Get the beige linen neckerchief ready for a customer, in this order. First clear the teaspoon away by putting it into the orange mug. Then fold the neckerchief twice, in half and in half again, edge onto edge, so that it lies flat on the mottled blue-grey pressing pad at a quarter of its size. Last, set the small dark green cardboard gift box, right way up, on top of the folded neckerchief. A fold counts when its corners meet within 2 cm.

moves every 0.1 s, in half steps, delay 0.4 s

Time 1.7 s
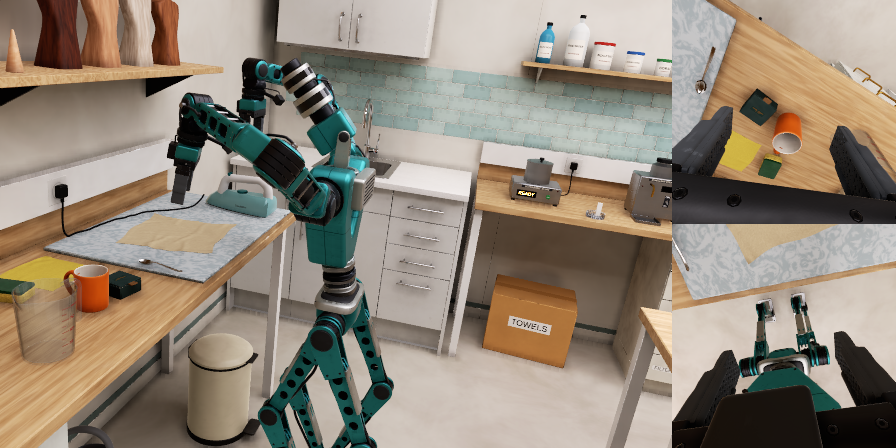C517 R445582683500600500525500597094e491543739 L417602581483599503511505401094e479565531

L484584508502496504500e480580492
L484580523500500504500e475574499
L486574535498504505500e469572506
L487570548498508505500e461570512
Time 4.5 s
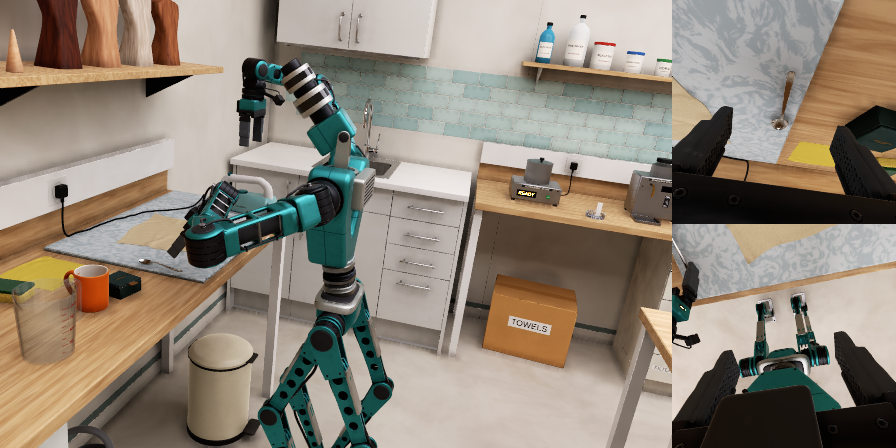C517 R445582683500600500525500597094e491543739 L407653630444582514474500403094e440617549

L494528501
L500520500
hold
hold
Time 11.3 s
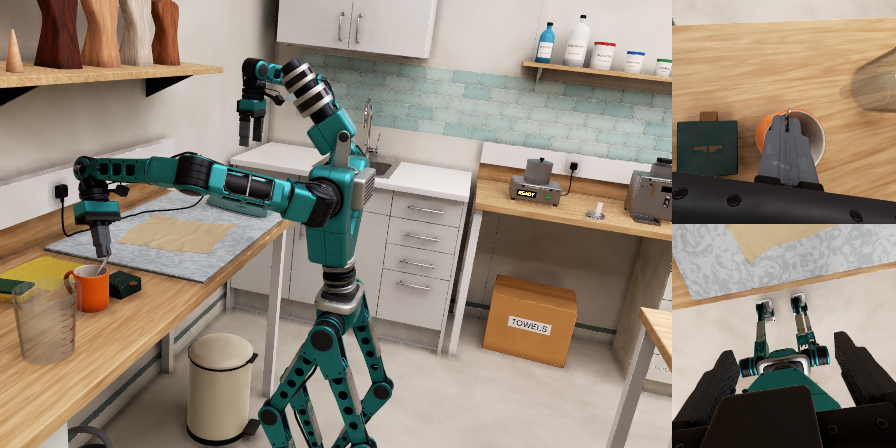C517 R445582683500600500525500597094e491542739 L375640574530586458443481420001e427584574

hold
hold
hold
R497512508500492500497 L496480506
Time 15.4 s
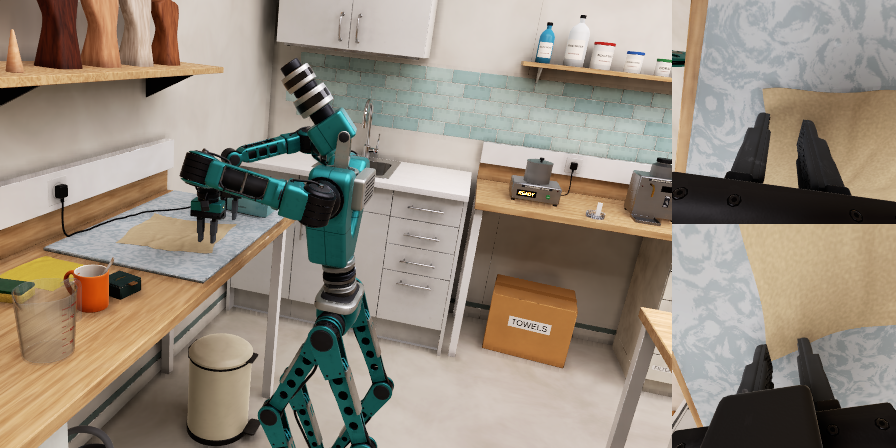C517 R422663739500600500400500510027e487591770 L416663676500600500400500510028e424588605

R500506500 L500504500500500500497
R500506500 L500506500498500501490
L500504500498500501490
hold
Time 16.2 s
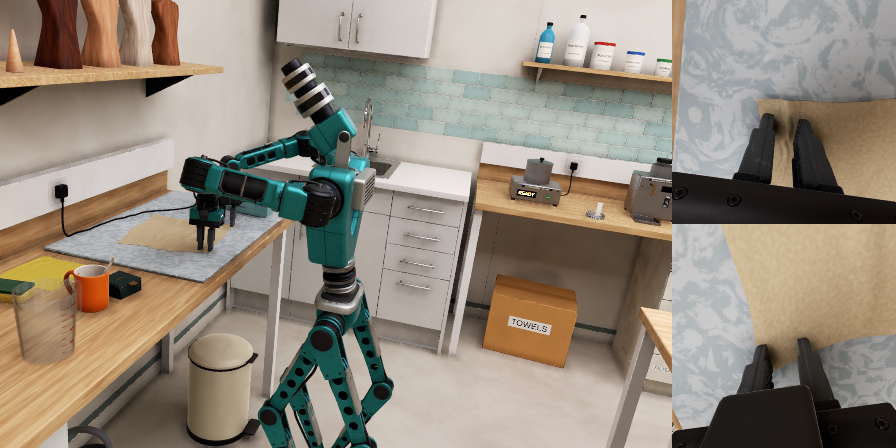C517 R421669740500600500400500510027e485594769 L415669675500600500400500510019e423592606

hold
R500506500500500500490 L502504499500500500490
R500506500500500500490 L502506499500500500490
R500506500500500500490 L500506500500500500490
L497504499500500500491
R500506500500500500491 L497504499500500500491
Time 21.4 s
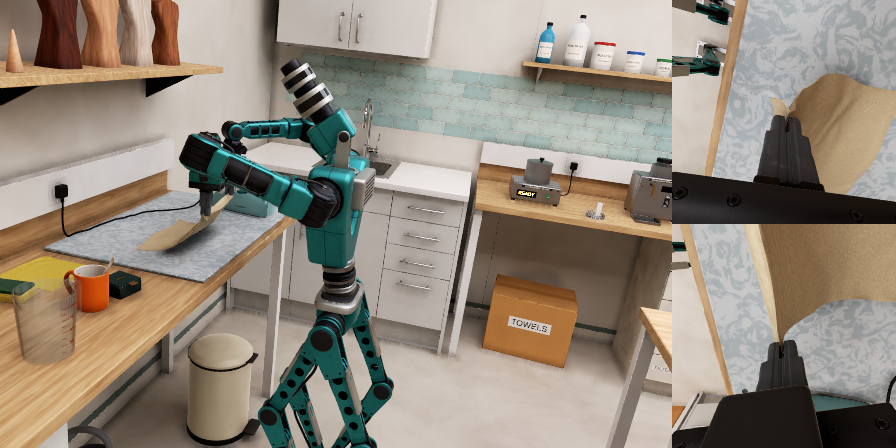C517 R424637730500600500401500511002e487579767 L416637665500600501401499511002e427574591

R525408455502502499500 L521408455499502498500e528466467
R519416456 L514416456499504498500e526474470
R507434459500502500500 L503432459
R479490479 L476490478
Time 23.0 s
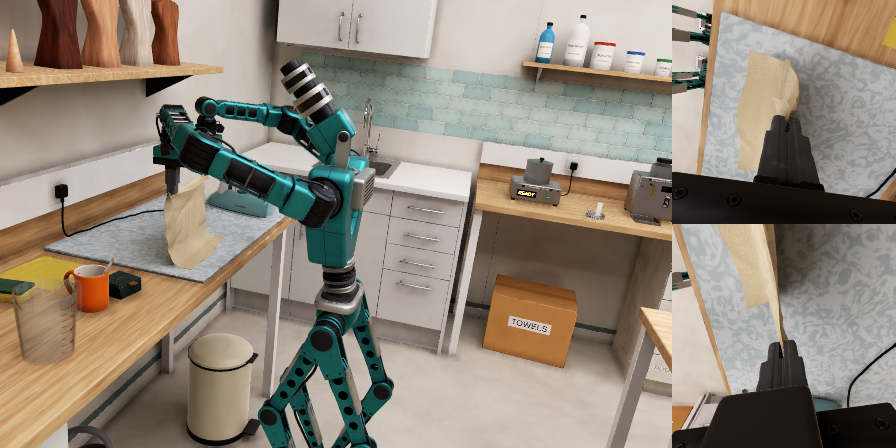C517 R404619712500600500401500514002e468572745 L394619648501600500401501514002e428573583

R536560496 L538560495e501514473
R544542495 L543540493
R538526495 L537526494
R521512497 L521512497500500500500
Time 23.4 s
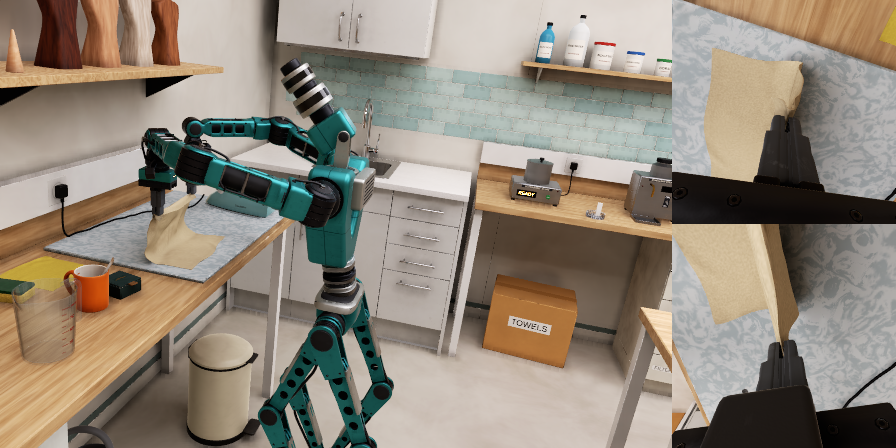C517 R395635713500600500401500514002e462581742 L385635649501600500401501514002e425582587

R506504499499502498500 L506504499
hold
L500500500
hold
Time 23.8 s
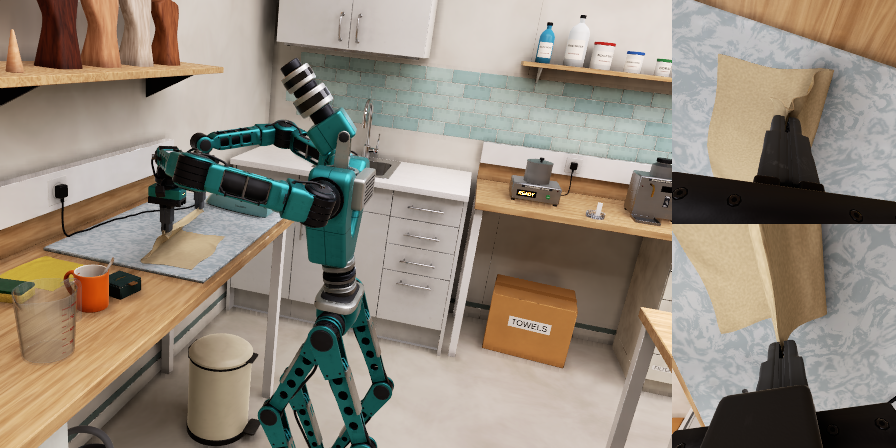C517 R402647712499600500401499514002e466584749 L392646648500600500401500514002e425584582

hold
hold
hold
hold
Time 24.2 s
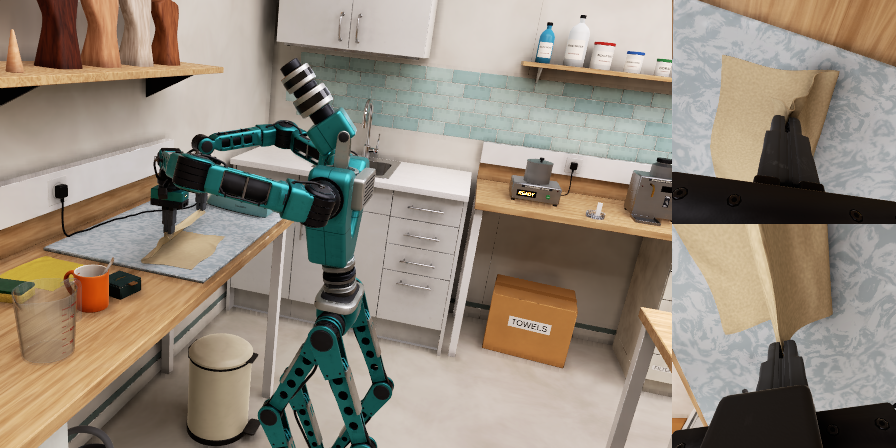C517 R403648712500600500401500515002e466584749 L394648648500600500401500514002e425584581

hold
hold
R506518495 L504518494500502500500
R515536489500502500500 L507538488500504500500
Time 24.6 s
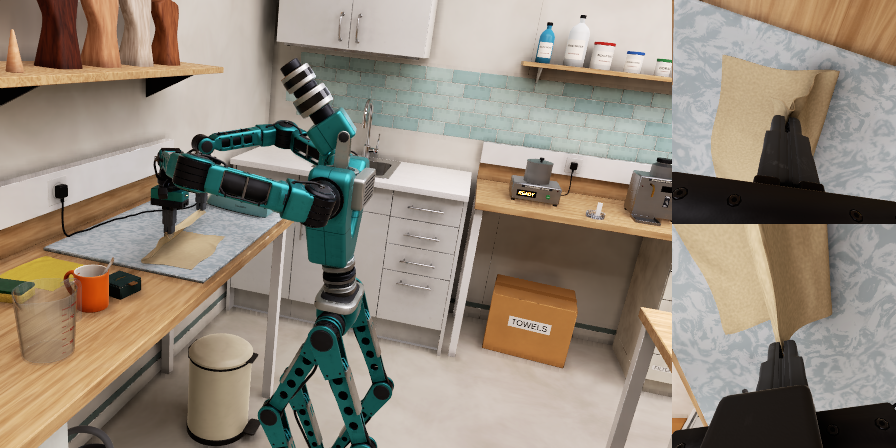C517 R403648712500600500401500515002e466584749 L394648648500600500401500514002e425584581

R522550485500504500500 L511550486500504500500
R526554485500504500500e501514506 L517552485500504500500
R529550486 L524550486
R531544490 L529544491
R529540495 L528540493e500512491
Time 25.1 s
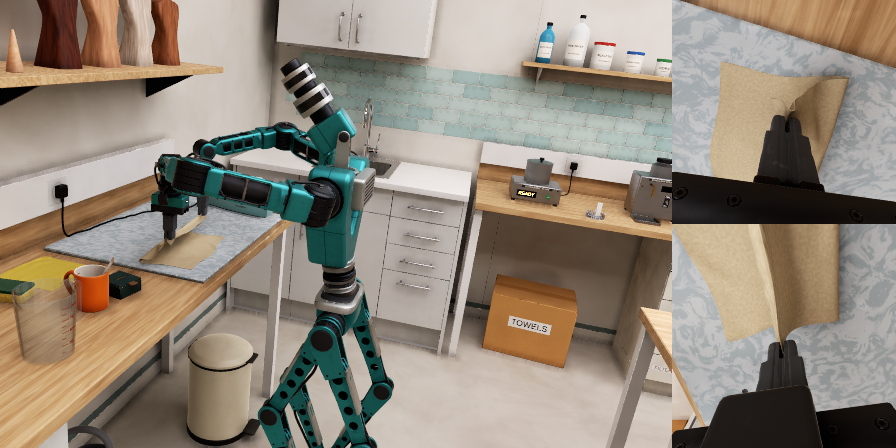C517 R405653710500600500401500516002e466585750 L395653646500600500401500516002e425586580

R525534497 L524534495e500508496
R516528497 L516528497e499510498
R508520498500500500510 L508522498500500500510e499510498
R506512499500502500509 L506510499500500500509e500502500
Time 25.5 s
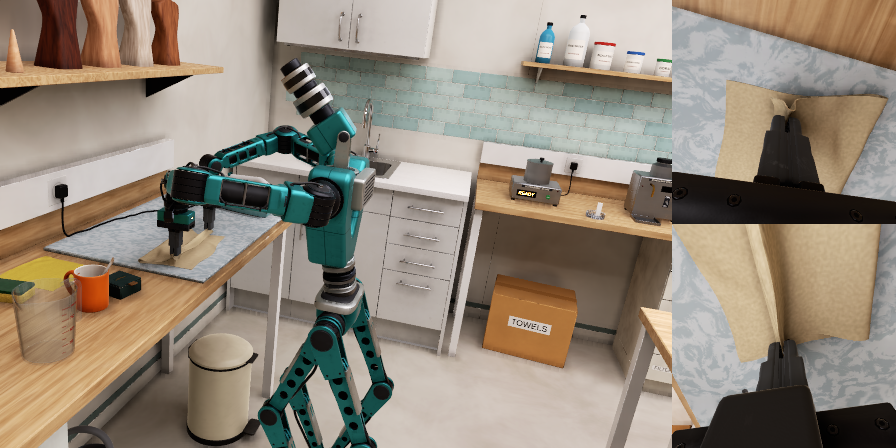C517 R412664707500600500401500517002e467589752 L401664644500600500402500517002e425591577

R511508499500500500520 L508504498500500500520
R513506498 L512504497
R511508499501500497522 L512504497499500498523
R515506499 L512502497
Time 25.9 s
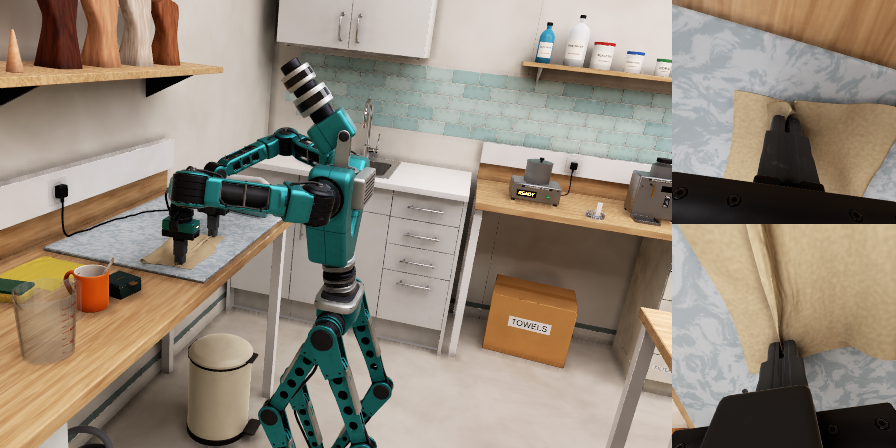C517 R415668707499600500402499517002e467591753 L404669643500600500401500517006e425593576

R517506499 L514504498
hold
hold
hold
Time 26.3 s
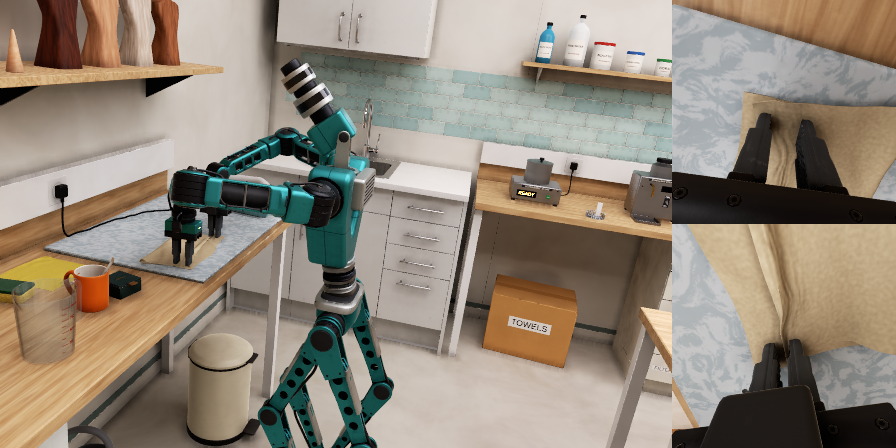C517 R417668706499600500402499517012e468591754 L406669643500600500401500517031e425593575

hold
R499506503500500500500
hold
hold
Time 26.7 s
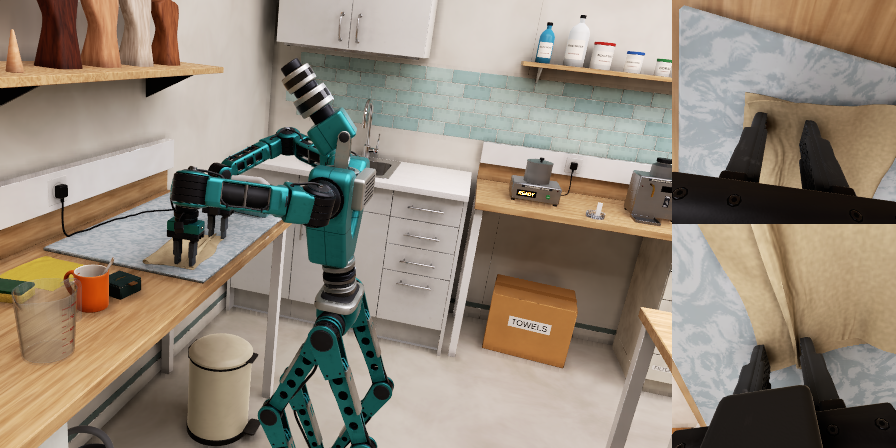C517 R419668706500600500402500517033e469591755 L407669643500600500401500517033e425592575

hold
hold
hold
hold
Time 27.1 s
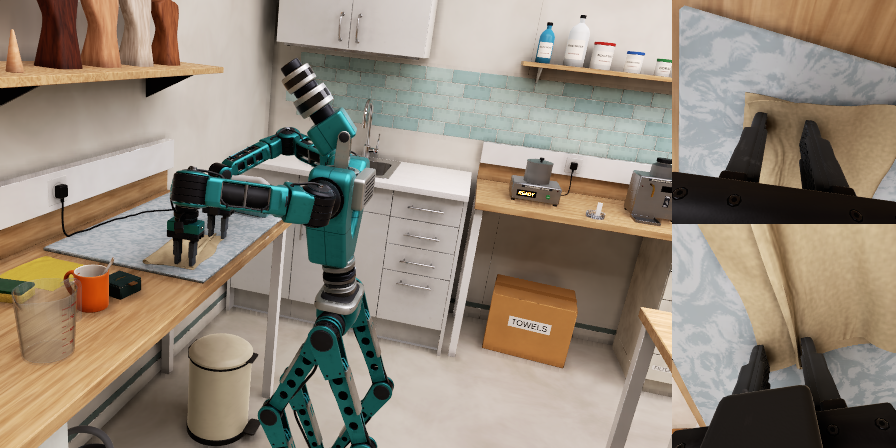C517 R419668706499600500402499517033e469591755 L407669643500600500401500517033e425592575

hold
R501492502
R501480502
R498474501
R497476499
R499486498
R500496500
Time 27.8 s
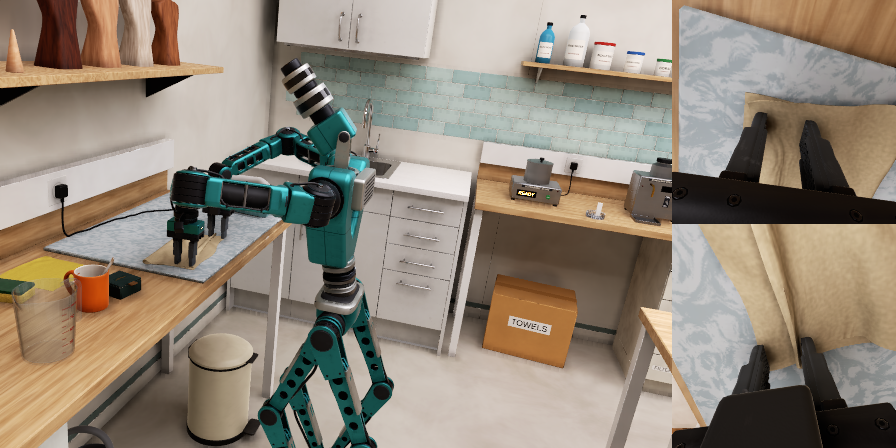C517 R419668706500600500402500517033e469590755 L407669643500600500401500517033e425592575

hold
hold
R492504493501500502506
R486510484501498502510
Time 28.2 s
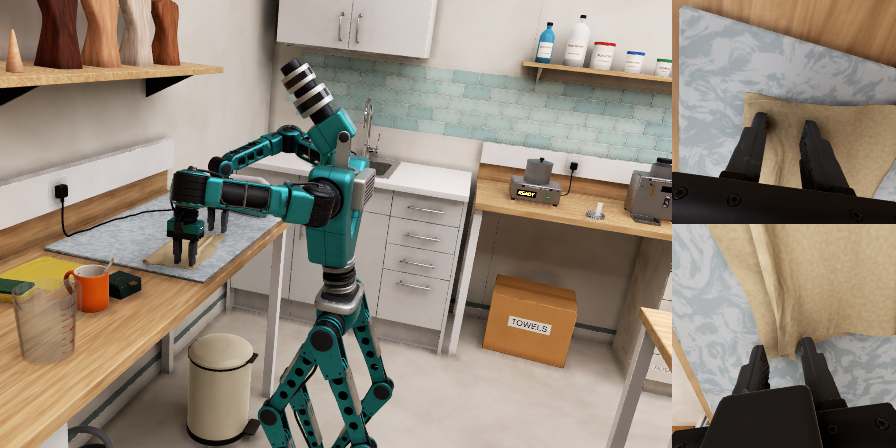C517 R419663706500600500402500517033e470588755 L407669643500600500401500517033e425592575

R485514483501498502500e485500483
R488514488
R492514493499498503500
R496514497
R498514501500500500500
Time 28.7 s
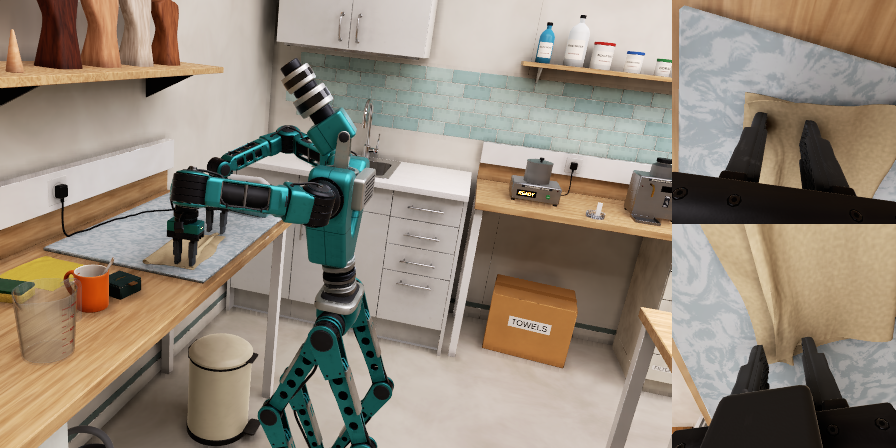C517 R417664705499600500401499517039e468589754 L407669643500600500401500517033e425592575

R498512501500500500509
R496508500500500500500
R492502502500500500516
R491502500
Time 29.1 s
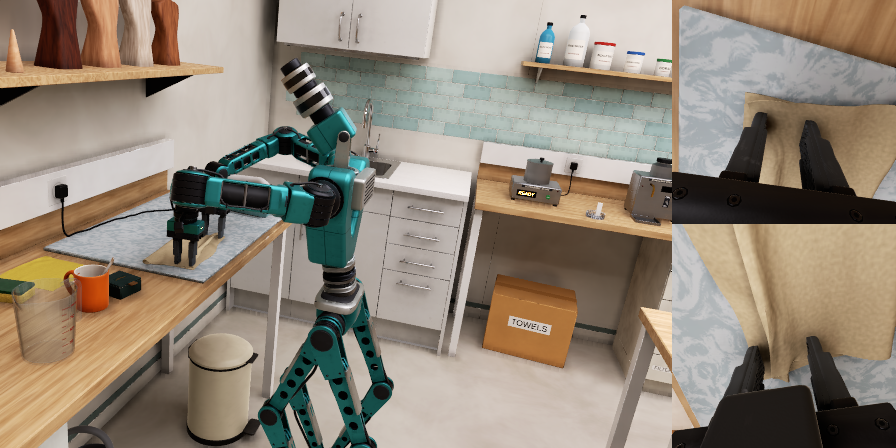C517 R415667703498600500401498516043e467590752 L407669643500600500401500517033e425592575

R491504500499500498510
R489502501
R490502502500500500510
R488502503
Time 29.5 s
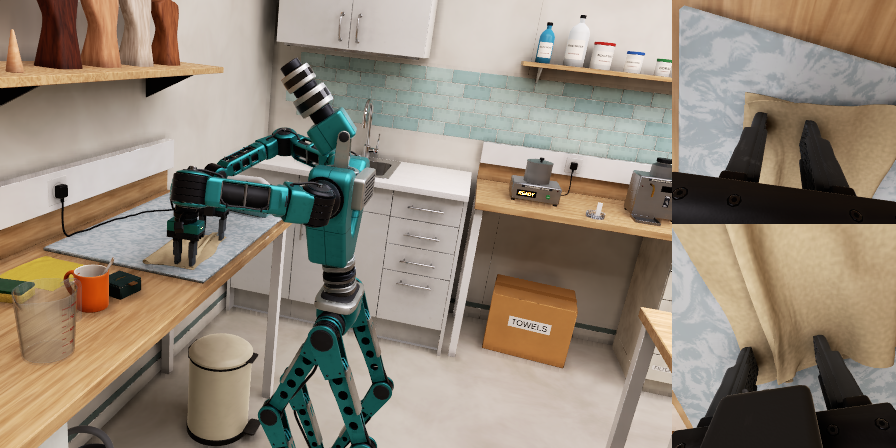C517 R414669703498600500401498516061e466591751 L407669643500600500401500517033e425592575

R490502502
hold
hold
hold
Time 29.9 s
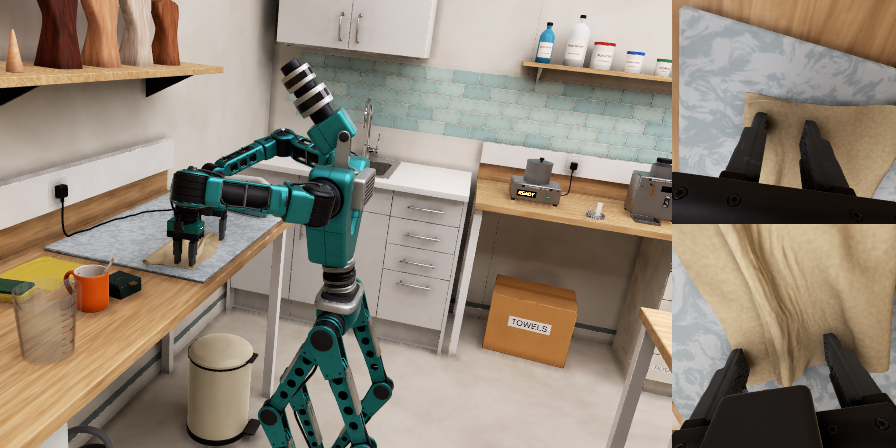C517 R412669703498600500401498516079e465591750 L407669643500600500401500517033e425592575

R496500502501498493494
R493498503499496485490
R488496503498494486490
R489498505498490487476
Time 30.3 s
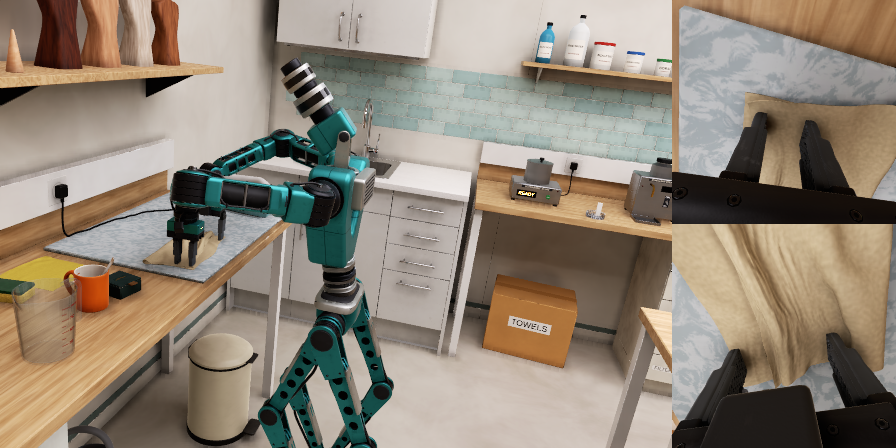C517 R411669704498600500401498516080e465592750 L407669643500600500401500517033e425592575

R488500503498488490500
R490502502499490494484
R492502502501492497500
R493502503500492500500
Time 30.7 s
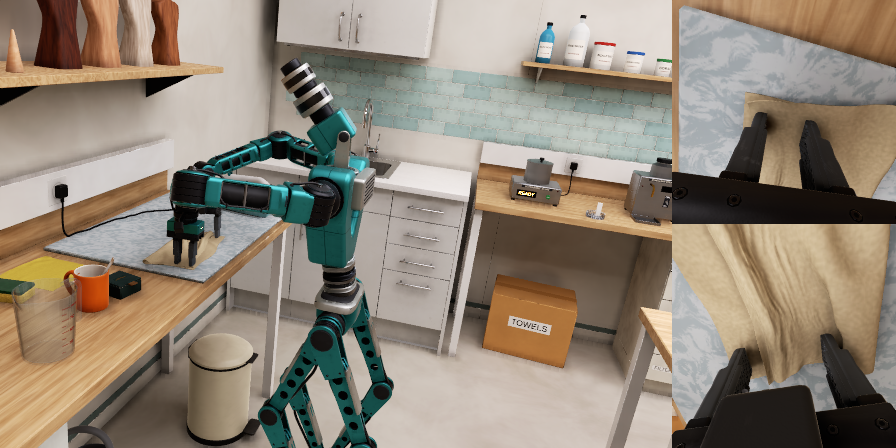C517 R409668704507600499401507512065e463593747 L407669643500600500401500517033e425592575

R495504503499496507500
R496506502500500513500
R498506501501500515500e512488516
R498506501502500514500
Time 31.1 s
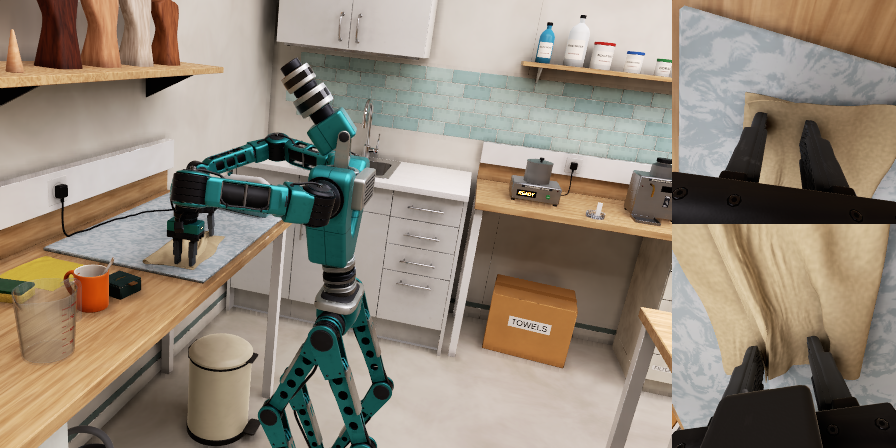C517 R408668705511599500401511505044e461595744 L407669643500600500401500517033e425592575

hold
R500502500499500503500
hold
hold
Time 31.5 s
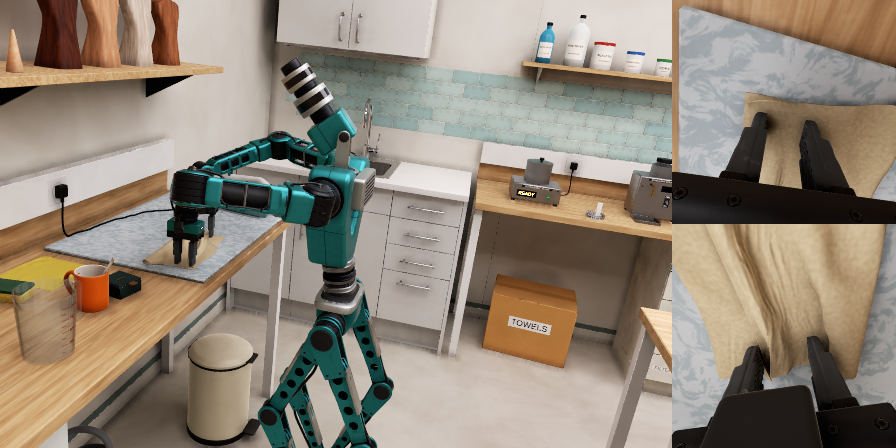C517 R407668705503600500400503503044e462593746 L407669643500600500401500517033e425592575

R498502501500500496506
R496500500499500494512
R496498500498500492500
R494496501499500494505
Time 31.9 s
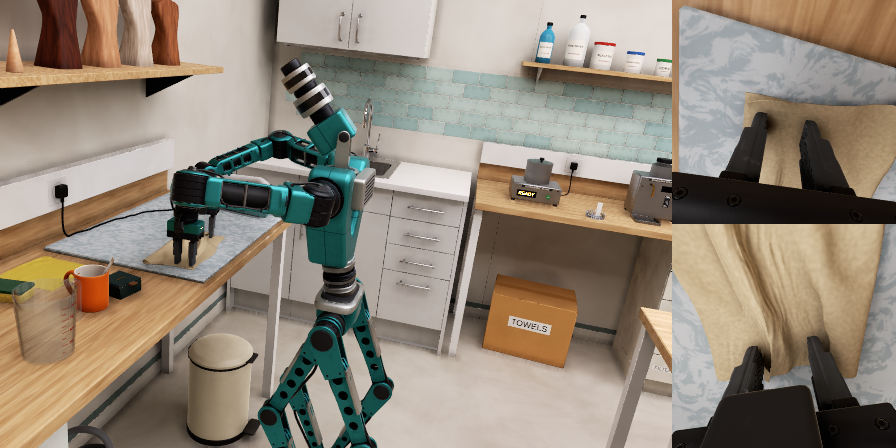C517 R407669705500600500400500503045e463593748 L407669643500600500401500517033e425592575

R495486498501500502500
R497476495502498508497
R503478483502498508500
R510486469500500504500
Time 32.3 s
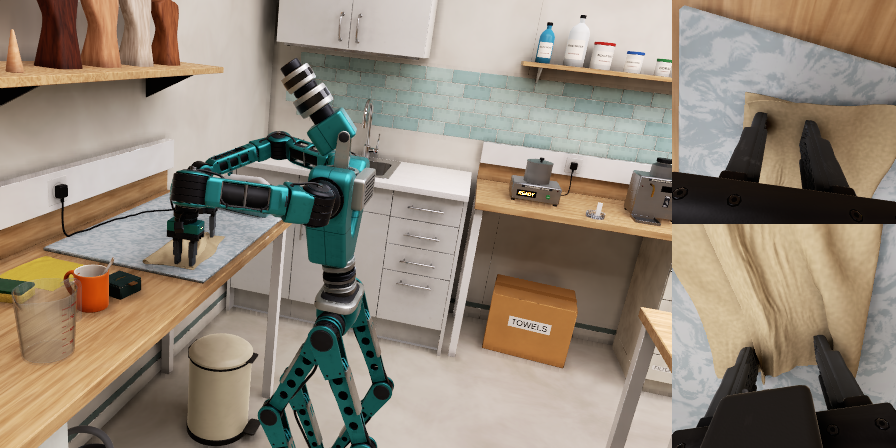C517 R406668705504600500400504503057e462593746 L407669643500600500401500517033e425592575

R511494466
R510496473
R506498484
R502500495
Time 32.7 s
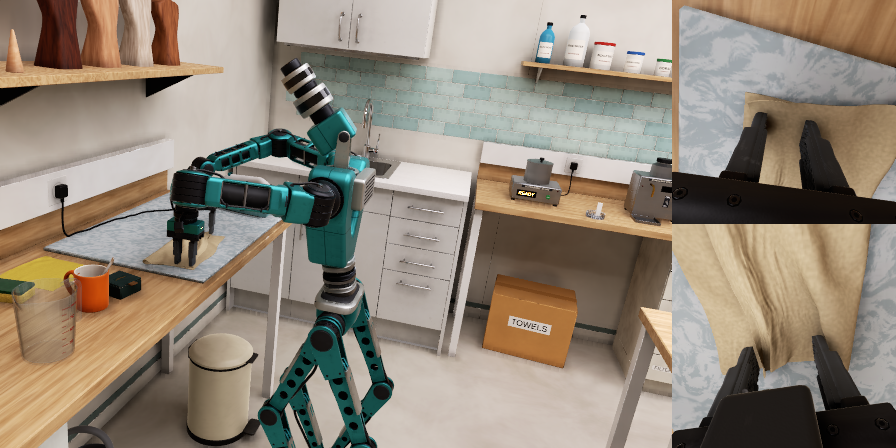C517 R406664703500600501400500502054e462591746 L407669643500600500401500517033e425592575

hold
hold
R493506503500498500486
R488512503500494500482e494504492
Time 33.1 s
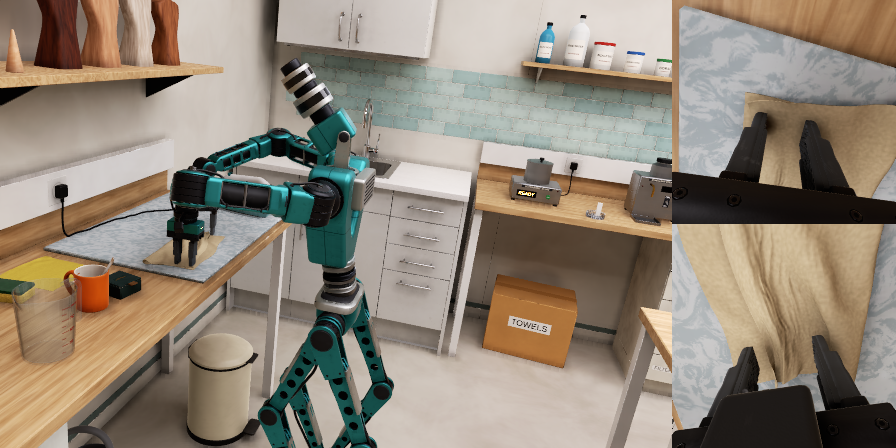C517 R408663697500600500400500502054e462590745 L407669643500600500401500517033e425592575

R490514502e494504492
R495514503500498500500e499504498
R496514502
R497512499
R499510498
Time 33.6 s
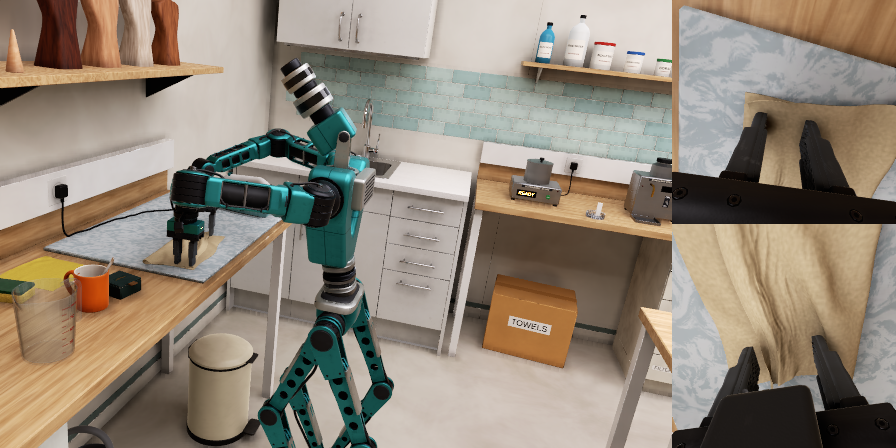C517 R407665698500600500400500500049e461591744 L407669643500600500401500517033e425592575

R500510500500500500506
R503506501
R507502501499500503500
R510500502501500506500
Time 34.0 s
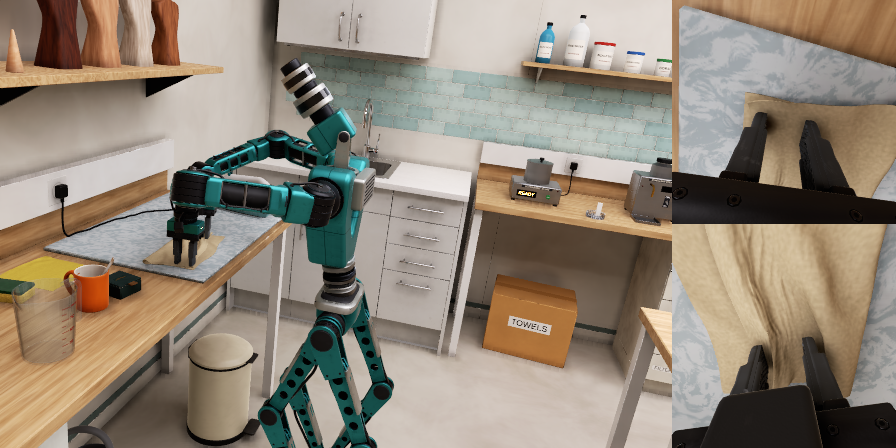C517 R406667698500600500400500499036e460592743 L407669643500600500401500517033e425592575

R513500500501500511500
R517500499501500511500
R519500498500500509500
R519502498
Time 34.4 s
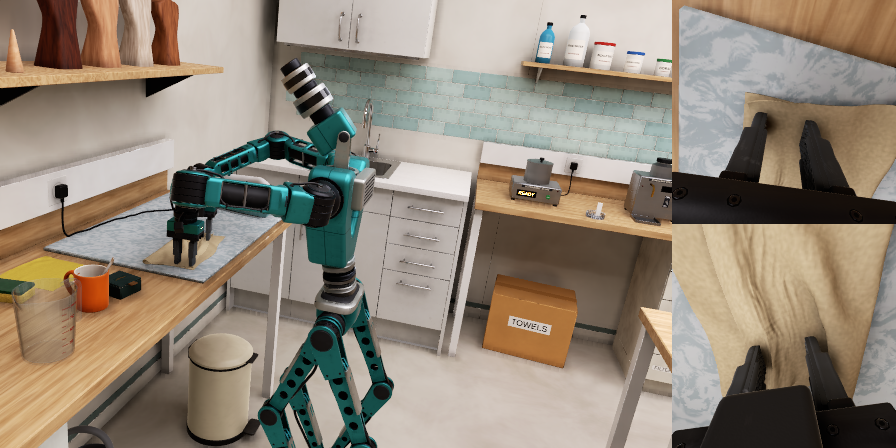C517 R407669698499600500400499499041e461593744 L407669643500600500401500517033e425592575

R521502497
R520502500
R518502500
hold
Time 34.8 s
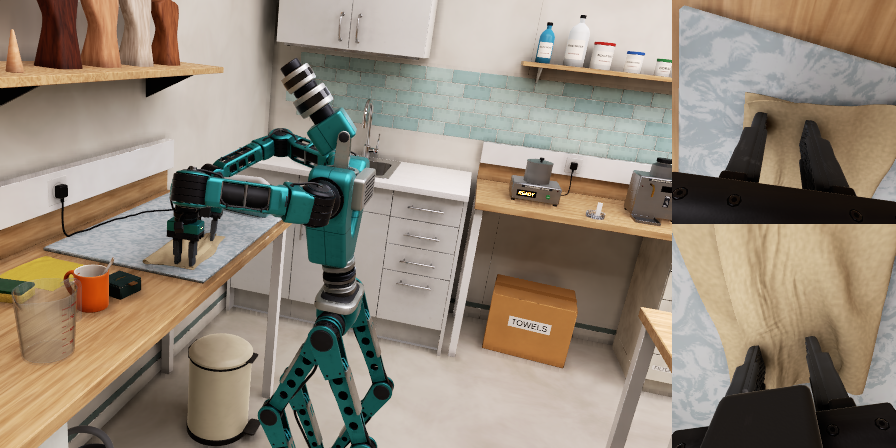C517 R410668698491600500400491499041e464591748 L407669643500600500401500517033e425592575

hold
hold
R502486504499500498500
R503472512500502496491
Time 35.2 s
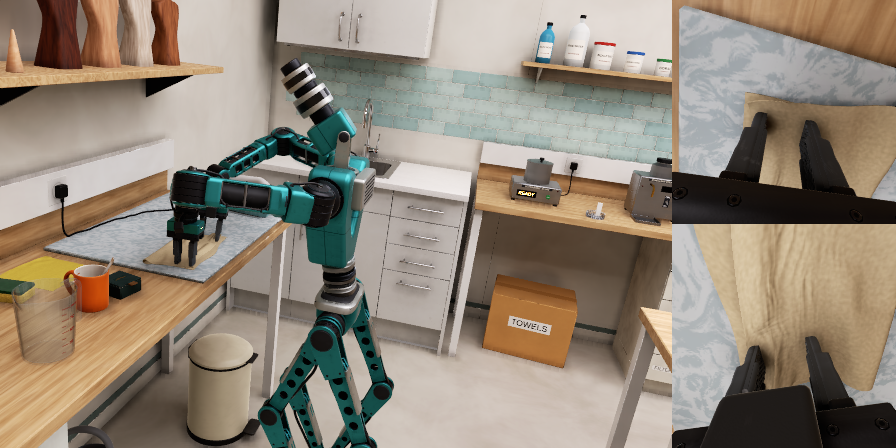C517 R414668698491600500400491499041e465590750 L407669643500600500401500517033e425592575

R501476530499510494500e512484512
R504492547499516489488
R504508540499512489500
R502522523501508493500
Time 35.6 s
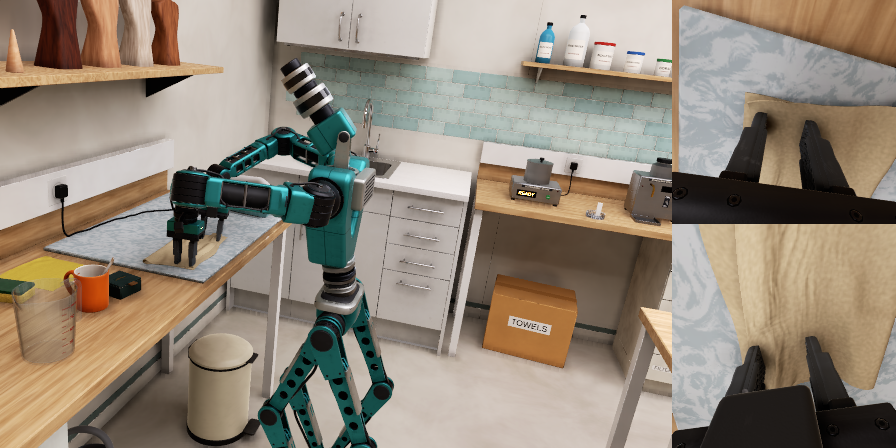C517 R414668698491600500400491499041e466590750 L407669643500600500401500517033e425592575

R500524509
R499520503500500500505
R502514499
R504506500500500500510
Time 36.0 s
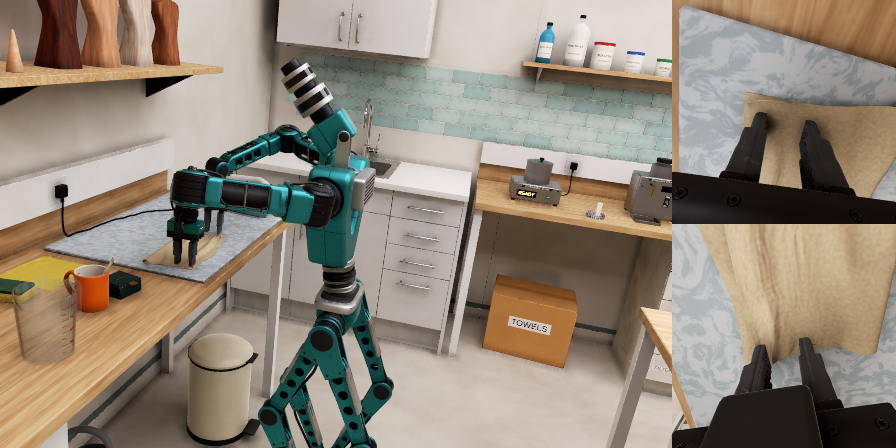C517 R415664705497600500400497507030e468589753 L407669643500600500401500517033e425592575

R506504499
R509504500
R511502499501500506500
R513500498501500511500
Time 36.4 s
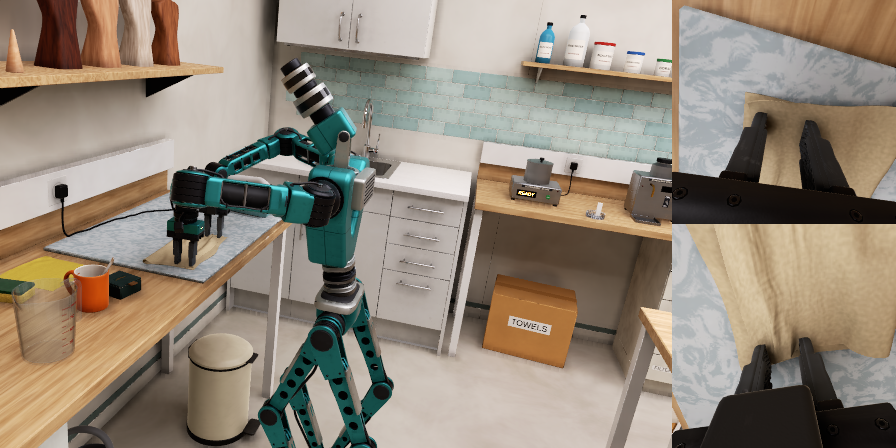C517 R415668707499600500400499509030e468591754 L407669643500600500401500517033e425592575

R514502498500500509500
R512502497501500506500
hold
hold
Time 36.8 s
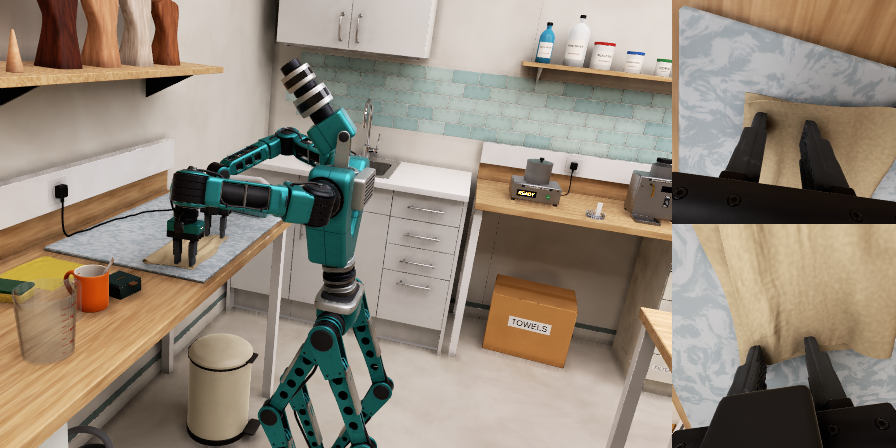C517 R417668707497600500400497509039e469590755 L407669643500600500401500517033e425592575

hold
R503484501 L502482499
R501464497500502500500e507476501 L499462498500504500500
R498454481498512501500 L491456500500516500500
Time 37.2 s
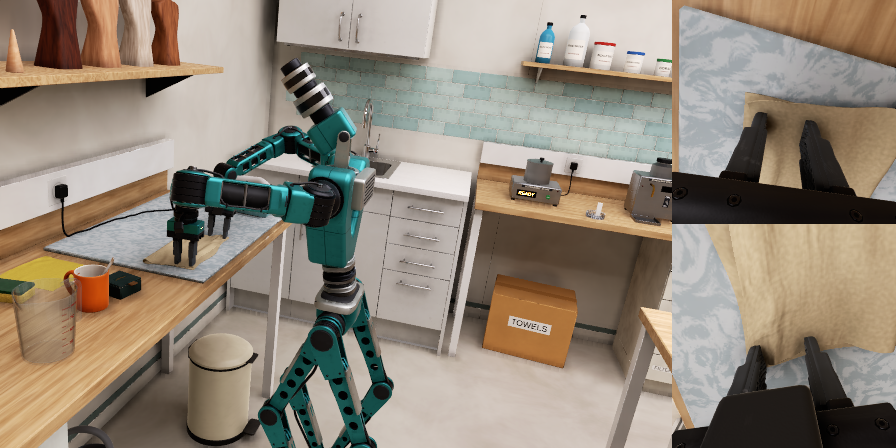C517 R419668706492600501401492509039e471589757 L407669643500600500401500517033e425592575

R498460463500524500500 L482464500500532500500
R496478444499538498500 L474480501500548500500
R495492429497550499497 L471492500500560500500e498500505
R494500421497554499500 L471498498500564500500e497502508
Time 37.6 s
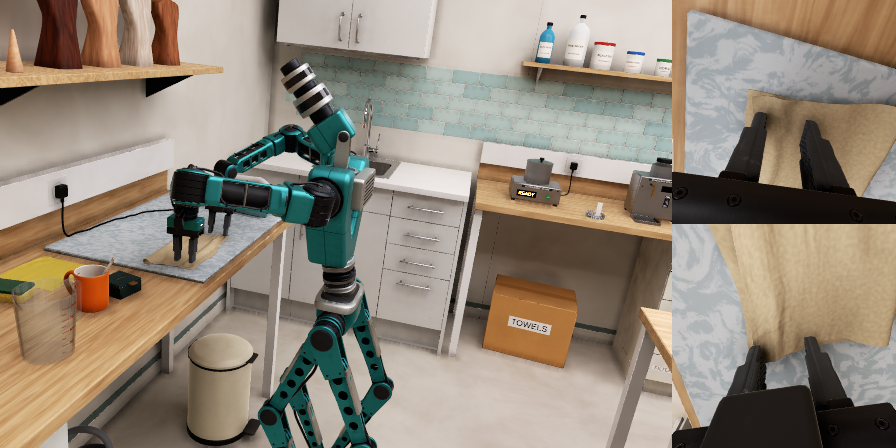C517 R419664706492600501401492510040e472587757 L407665642500600500402500518034e426591574

R494500421497554499500 L469500499500566500500e497504508
R495500420496554497500 L469500499500566500500e497506508
R495498420497554499500 L469500499501566502500e497506508
R495498420497554499500 L467500500501566502500e496506511
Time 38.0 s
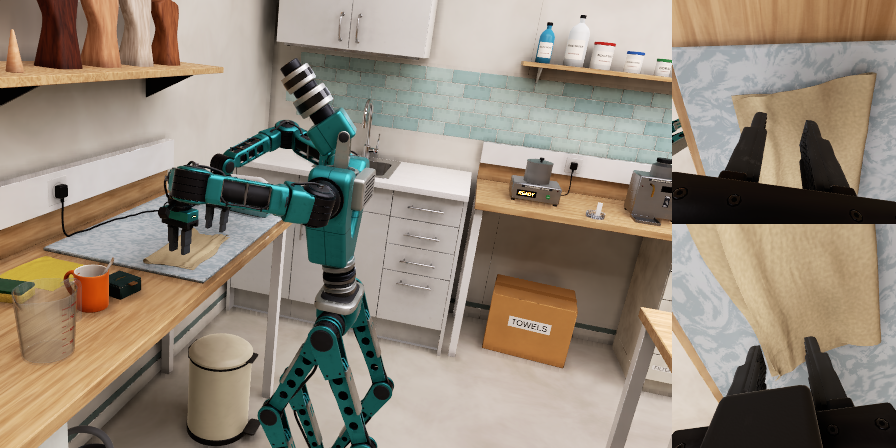C517 R418659695493600502407493536039e466584749 L402660642500600500413500550034e426590574

R494498421497554499500 L467500500500566500500
R494500421497556499497e477500429 L469500499500566500500
R494500423497556499500e483500431 L469502499500564500500
R496500422497554499500e486502429 L471500500501558502500
